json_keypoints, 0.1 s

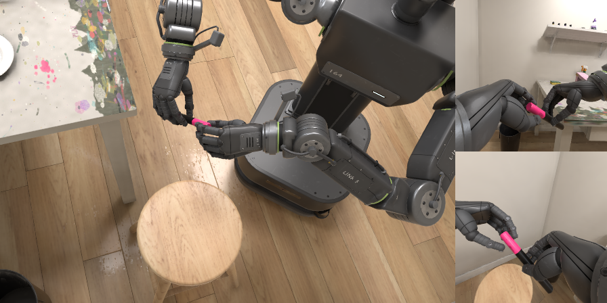R 450 -312 817, 20 54 -82, 98 -18 12, 9, tips 12 30 104, 18 53 107, 4 51 107, -11 48 102, -23 65 91. L 463 -261 847, -16 -81 -57, -84 41 -35, 15, tips 12 -27 104, 19 -56 106, 3 -51 106, -11 -49 102, -23 -50 92. Camera 818 -153 1537, -43 -6 -90, -44 89 15
{"right": {"points": [426.8, -376.4, 915.6, 436.0, -309.2, 815.5, 464.7, -314.5, 818.9], "thumb": [12.5, 30.4, 104.1], "index": [17.9, 53.2, 106.7], "middle": [4.5, 51.5, 106.8], "ring": [-11.1, 48.4, 102.3], "little": [-23.2, 64.6, 91.5]}, "left": {"points": [482.5, -164.4, 915.9, 448.8, -253.9, 841.4, 478.0, -268.2, 853.5], "thumb": [12.0, -26.6, 104.1], "index": [18.6, -56.4, 105.8], "middle": [3.0, -51.5, 105.6], "ring": [-10.5, -48.7, 102.4], "little": [-23.5, -49.6, 91.6]}}

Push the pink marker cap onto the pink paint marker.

{"right": {"points": [427.1, -376.6, 915.7, 440.8, -310.2, 816.1, 460.3, -313.8, 818.4], "thumb": [14.3, 65.0, 84.1], "index": [17.1, 38.2, 101.7], "middle": [4.3, 38.7, 100.8], "ring": [-9.7, 39.7, 98.7], "little": [-22.8, 64.5, 91.4]}, "left": {"points": [482.3, -164.3, 916.0, 440.1, -249.6, 837.9, 486.4, -272.3, 857.0], "thumb": [12.0, -17.3, 104.1], "index": [17.6, -66.2, 104.7], "middle": [3.0, -64.0, 104.5], "ring": [-10.5, -62.7, 102.4], "little": [-23.4, -61.7, 91.6]}}
